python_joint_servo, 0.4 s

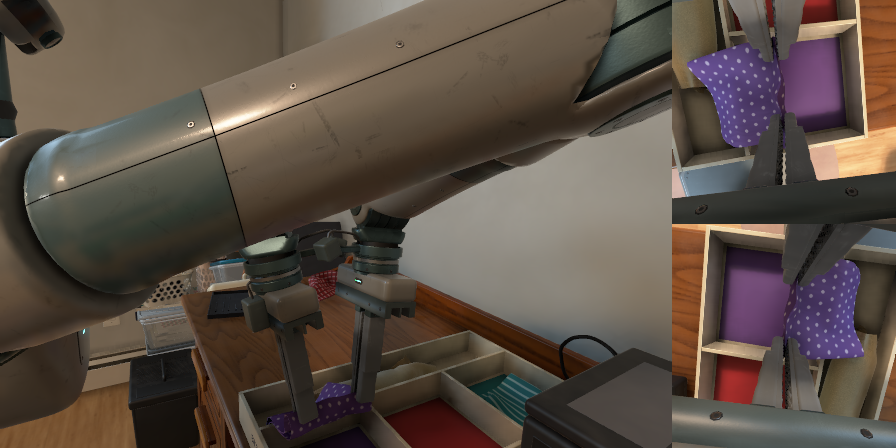R joints 119 36 -123 125 -71 72 81, 448 -195 102, -15 -9 -98, 7 99 -10, 4. L joints 103 -8 -96 118 85 -75 125, 362 -187 100, 15 -16 -98, -6 -99 15, 4. Torso joints 580. Base. Camera 158 -584 423, 52 84 -18, 85 -52 2
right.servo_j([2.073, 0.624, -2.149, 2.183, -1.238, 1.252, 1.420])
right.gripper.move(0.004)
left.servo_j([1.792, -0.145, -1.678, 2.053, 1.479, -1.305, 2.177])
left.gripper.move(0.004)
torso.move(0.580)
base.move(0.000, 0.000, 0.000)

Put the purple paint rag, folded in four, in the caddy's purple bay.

right.servo_j([2.061, 0.658, -2.179, 2.197, -1.278, 1.260, 1.410])
right.gripper.move(0.000)
left.servo_j([1.767, -0.184, -1.691, 2.007, 1.450, -1.290, 2.179])
left.gripper.move(0.000)
